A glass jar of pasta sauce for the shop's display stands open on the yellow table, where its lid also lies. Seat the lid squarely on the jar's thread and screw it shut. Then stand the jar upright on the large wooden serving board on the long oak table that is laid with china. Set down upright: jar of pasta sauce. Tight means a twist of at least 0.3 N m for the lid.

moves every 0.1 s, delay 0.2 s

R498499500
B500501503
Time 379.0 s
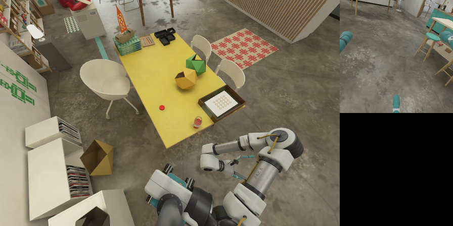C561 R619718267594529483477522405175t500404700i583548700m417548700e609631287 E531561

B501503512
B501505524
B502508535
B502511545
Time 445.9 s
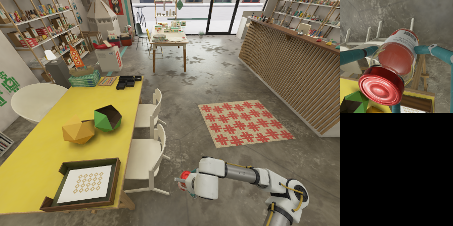C543 R521697321484591539436521426070t500456698i537521699m467518699e615652290 E493543

B522439487
Rt501540490i456462480m535469484 B521439488
B519442489
B518447489
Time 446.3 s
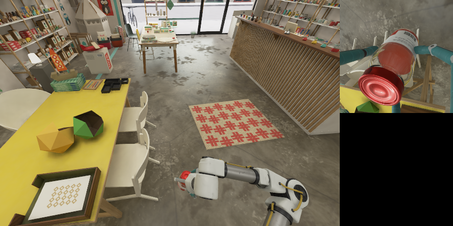C543 R520697321484591539436521426070t500456698i537521699m467518699e613652290 E493543

B516454490
B514461492
B511469494
Rt501541490m534470485 B508478496
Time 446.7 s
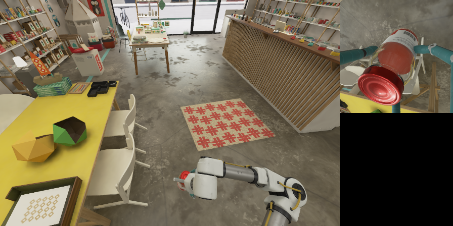C543 R517697320484591539436521426070t500456698i538520699m468518699e611651291 E493543

B504488498
B503496499
B508496500
B517491500
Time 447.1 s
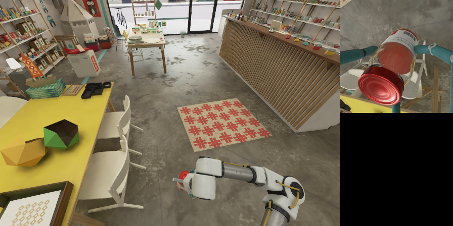C543 R516697320484591539436521426070t500456698i538520699m468518699e611651293 E493543

Rt501541490m533469486 B527485500
B536481500
B543477501
B549474501
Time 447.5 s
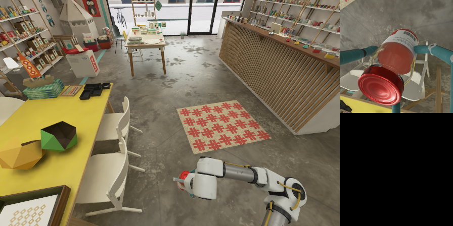C543 R520697321485591539436521426070t500456698i538520699m468518699e617652291 E493543

B554473500
B557472500
B558471501
B558470501
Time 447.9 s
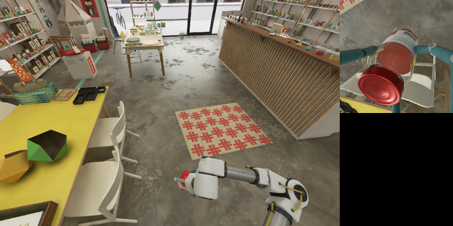C543 R519697321484591539436521426070t500456698i538520699m467518699e616652288 E493543

Rt501541490i456462480m532470486 B556471500
B552473500
B547476500
B541479500
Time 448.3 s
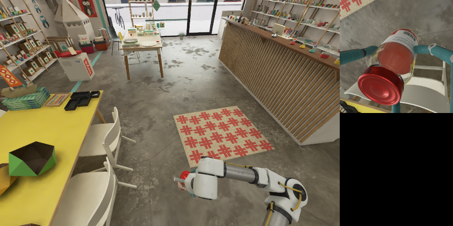C543 R519697320484591539436521426070t500456698i538520699m467518699e615652288 E493543

B533483500
B524488501
B515493501
hold
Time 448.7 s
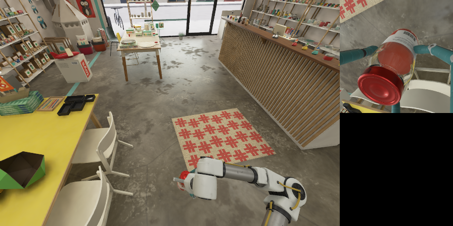C543 R518697320484591539436521426070t500455698i537520699m467517699e614651290 E493543

B502500500
B504500500
Rt501541491m531470487 B509500499
B512500499
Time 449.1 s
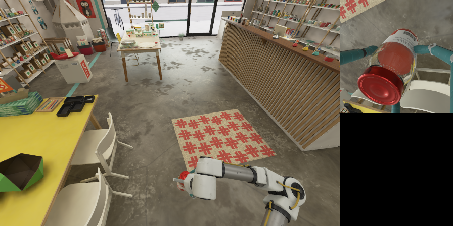C543 R518697321484591539436521426070t500455698i537520699m467518699e614651293 E493543

B516499500
B520499500
B523500500
B526501500
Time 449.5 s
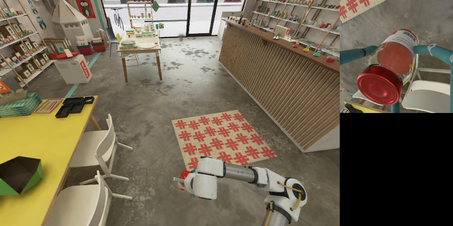C543 R519697321484591539436521426070t500455699i537520699m467516699e616652292 E493543

B530501500
B533500500
B536500500
B540500500
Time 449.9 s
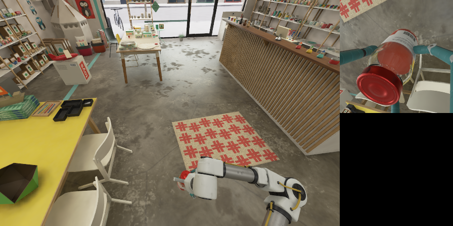C543 R519697321484591539436521426070t500455699i537520699m467516699e616652291 E493543

B543500500
B545500500
B548500500
B551500500
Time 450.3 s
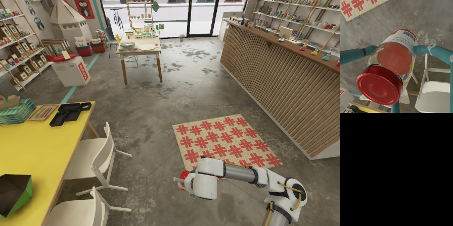C543 R519697321484591539436521426070t500455699i537520699m467516699e616652290 E493543

B553501500
B556501500
B558500500
B560500500
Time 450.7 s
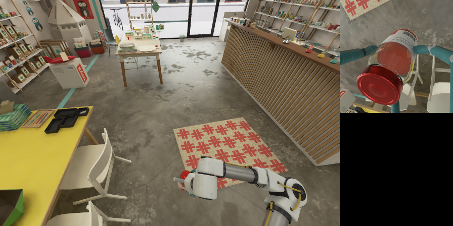C543 R518697321484591539436521426070t500455699i537520699m467516699e616652289 E493543

B562500500
B565500500
B566500500
B568500500
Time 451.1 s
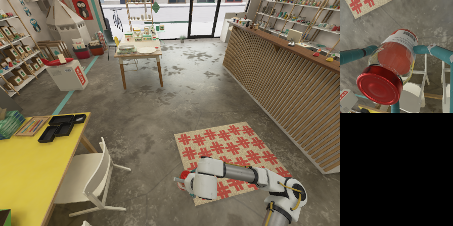C543 R519697321484591539436521426070t500455699i537520699m467516699e616652289 E493543

B569500500
B570500500
B572501500
B573501500
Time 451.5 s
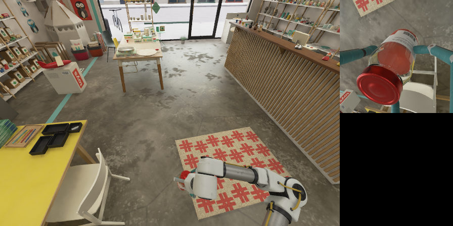C543 R519697321484591539436521426070t500455699i537520699m467516699e616652288 E493543

B573500499
B574500500
B575500500
B575500500
